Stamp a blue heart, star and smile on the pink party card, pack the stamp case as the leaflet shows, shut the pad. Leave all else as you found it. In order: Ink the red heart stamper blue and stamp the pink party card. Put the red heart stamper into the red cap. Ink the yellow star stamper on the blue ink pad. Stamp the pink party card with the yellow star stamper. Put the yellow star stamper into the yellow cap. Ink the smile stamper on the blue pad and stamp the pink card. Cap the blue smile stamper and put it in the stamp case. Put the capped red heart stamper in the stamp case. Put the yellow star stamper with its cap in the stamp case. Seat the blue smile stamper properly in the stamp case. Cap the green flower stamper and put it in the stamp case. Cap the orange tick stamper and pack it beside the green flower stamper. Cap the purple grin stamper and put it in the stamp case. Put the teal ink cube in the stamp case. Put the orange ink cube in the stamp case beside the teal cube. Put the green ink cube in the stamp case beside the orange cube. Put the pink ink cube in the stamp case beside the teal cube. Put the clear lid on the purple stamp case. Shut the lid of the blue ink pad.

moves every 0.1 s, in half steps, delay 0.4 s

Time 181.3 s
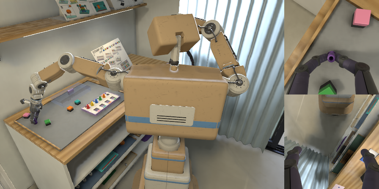C533 R560632546500600500401500514126t500426646i500574647e586568498 L327699490467594496496503600008t500511645i500486646e399606497

hold
hold
Lt500485493i500523489
L502496498
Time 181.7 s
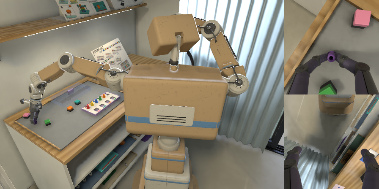C533 R560632546500600500401500514126t500426646i500574647e586568498 L326699490468595496496503600010t500513646i500486646e399606497

L502484498
L504464498
L519452510
L543452529e532456540
L564462543
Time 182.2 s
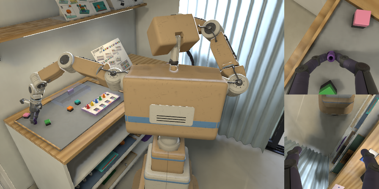C533 R560632546500600500401500514126t500426646i500574647e586568498 L326698490468595496496502600011t500513646i500486646e400605497

L579478552
L586490561
L586494559
L586496559
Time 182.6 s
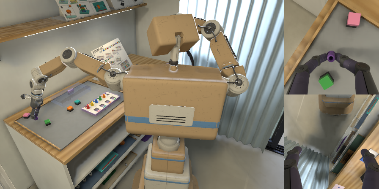C533 R560632546500600500401500514126t500426646i500574647e586568498 L334689495467594497496502600011t500513646i500486646e407596506

L588496561
L586494561
L586492561e575482534
L586494559
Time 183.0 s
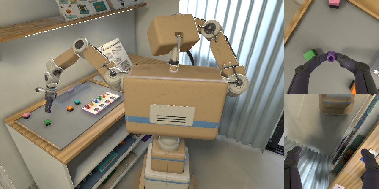C533 R560632546500600500401500514126t500426646i500574647e586568497 L351688507467594497496502600011t500513646i500486646e423591520

L586494559
L584494559
L584494559
L588494561
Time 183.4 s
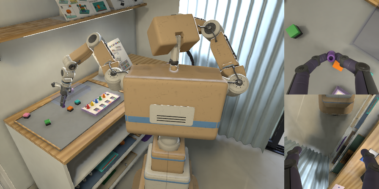C533 R560632546500600500401500514126t500426646i500574647e586568497 L372687523467594497496502600011t500513646i500486646e440587528

L588492561
L586492561e566494499
L584494561e559494496
L586494559
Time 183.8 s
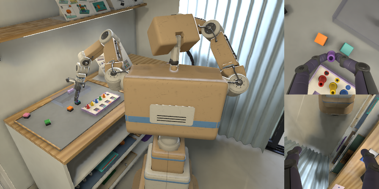C533 R560632546500600500401500514126t500426646i500574647e586568497 L388686534467594496496502600011t500513646i500486646e458586531

L586492559e561512498
L584494559e557518498
L584494559
L573494550
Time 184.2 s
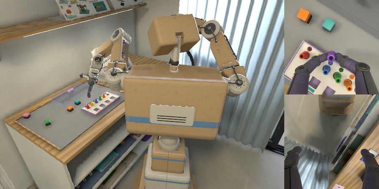C533 R560632546500600500401500514126t500426646i500574647e586568497 L407686548467594496496502600011t500513646i500486646e473585530

L555494536
L532496521
L513496507
hold
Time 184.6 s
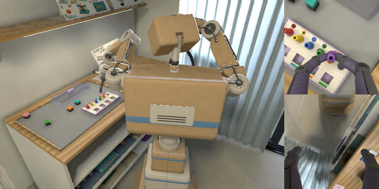C533 R560632546500600500401500514126t500426646i500574647e585568497 L426685563467594496496503600011t500513646i500486646e483587529

hold
L502512498502502500500
L502530498
L502538498502500500500
